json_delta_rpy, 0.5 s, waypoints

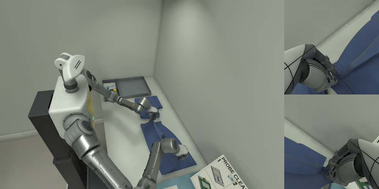R 656 -292 196, 2 0 -100, 100 3 2, 0, tips 18 47 134, 24 64 135, 6 64 136, -12 58 132. L 613 129 105, -7 0 -100, -100 -2 7, 0, tips 18 -48 134, 25 -64 135, 7 -62 135, -11 -59 131. Base. Camera 232 -708 1159, 23 73 -65, 97 -25 6

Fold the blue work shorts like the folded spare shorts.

{"right": {"position": {"x": 55.6, "y": 1.6, "z": -50.8}, "rotation": {"roll": -0.2, "pitch": 0.8, "yaw": 0.1}, "thumb": {"thumb_x": 2.8, "thumb_y": 24.8, "thumb_z": -11.4}, "index": {"index_x": -1.0, "index_y": -12.1, "index_z": -4.6}, "middle": {"middle_x": -0.1, "middle_y": -8.7, "middle_z": -3.5}, "ring": {"ring_x": 0.0, "ring_y": 0.1, "ring_z": 0.0}}, "left": {"position": {"x": 30.8, "y": 2.8, "z": -20.9}, "rotation": {"roll": -0.2, "pitch": 3.3, "yaw": 0.5}, "thumb": {"thumb_x": 1.9, "thumb_y": -22.3, "thumb_z": -10.9}, "index": {"index_x": -1.9, "index_y": 13.4, "index_z": -5.1}, "middle": {"middle_x": -0.9, "middle_y": 5.7, "middle_z": -2.1}, "ring": {"ring_x": 0.0, "ring_y": 0.1, "ring_z": 0.0}}, "base": {"forward": -0.1, "left": 0.0, "turn_left": 0.0}}
